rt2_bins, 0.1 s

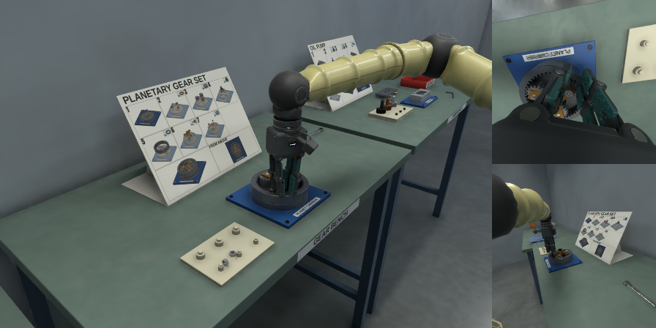R 692 -64 79, 0 0 -100, 49 87 0, 21. Base. Camera 292 634 530, 53 -72 -44, -81 -59 0

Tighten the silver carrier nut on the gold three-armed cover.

0 128 124 128 128 129 166 207 128 128 128
